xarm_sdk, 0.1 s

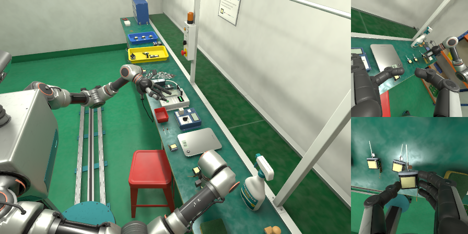R 703 -209 843, 8 14 -99, 20 -97 -12, 35, tips 0 -26 144, 23 26 146, 0 27 146, -23 26 146. L 618 221 1024, 59 -71 -38, -51 -69 51, 19, tips 0 19 129, 23 -101 131, 0 -18 130, -23 -101 131. Base. Camera 461 -589 1639, 20 72 -67, 96 -27 0
right.set_servo_cartesian([702.7, -209.5, 842.6, -173.1, -5.9, 10.8])
right.set_gripper_position(237)
right.move_thumb(0.0, -26.2, 143.9)
right.move_index(23.0, 26.2, 146.1)
right.move_middle(0.0, 26.6, 146.3)
right.move_ring(-23.0, 26.2, 146.0)
left.set_servo_cartesian([618.4, 221.3, 1024.4, 126.4, -50.6, 10.1])
left.set_gripper_position(131)
left.move_thumb(0.0, 19.4, 128.8)
left.move_index(23.0, -100.9, 130.8)
left.move_middle(0.0, -17.7, 130.2)
left.move_ring(-23.0, -100.9, 130.8)
base.move(0.0, 0.0, 0.0)

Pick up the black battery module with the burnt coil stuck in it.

right.set_servo_cartesian([694.8, -186.3, 850.5, -168.9, -5.9, 14.5])
right.set_gripper_position(138)
right.move_thumb(0.0, 4.6, 130.1)
right.move_index(23.0, 7.6, 140.2)
right.move_middle(0.0, 7.0, 140.3)
right.move_ring(-23.0, 8.6, 141.0)
left.set_servo_cartesian([632.1, 182.1, 1006.6, 128.9, -43.1, 13.5])
left.set_gripper_position(133)
left.move_thumb(0.0, 19.9, 128.3)
left.move_index(23.0, -102.6, 129.2)
left.move_middle(0.0, -17.9, 130.3)
left.move_ring(-23.0, -102.6, 129.2)
